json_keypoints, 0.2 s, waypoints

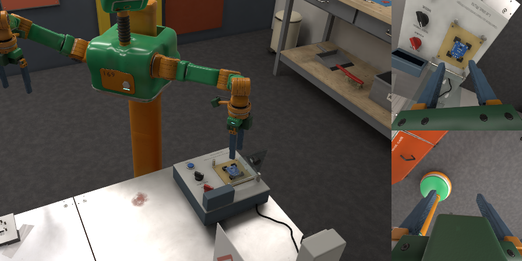R 347 -252 284, 0 0 -100, 0 -100 0, 80. L 274 485 172, 6 6 -100, -98 20 -5, 46. Camera 1234 626 986, -76 -22 -61, -31 95 4
{"right": {"points": [346.8, -251.4, 404.1, 346.5, -201.6, 284.1, 346.5, -301.6, 284.2]}, "left": {"points": [267.1, 478.0, 291.4, 241.7, 491.8, 170.3, 306.6, 478.6, 173.3]}}

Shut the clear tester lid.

{"right": {"points": [346.8, -251.4, 404.1, 346.7, -201.4, 284.1, 346.7, -301.4, 284.1]}, "left": {"points": [264.2, 475.0, 306.3, 241.7, 485.0, 184.2, 307.7, 486.7, 190.2]}}
